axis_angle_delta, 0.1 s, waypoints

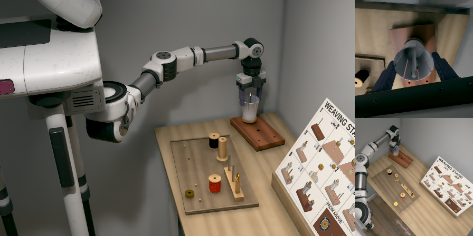R 817 354 966, 0 0 -100, 97 26 0, 70. Base. Camera 223 -1185 1857, 16 85 -51, 98 -21 -4

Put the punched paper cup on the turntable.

position: 0.0 0.0 -0.2; rotation: -0.35 -0.13 -0.93 0.6; gripper: 8.8
base: 0.0 0.0 0.0
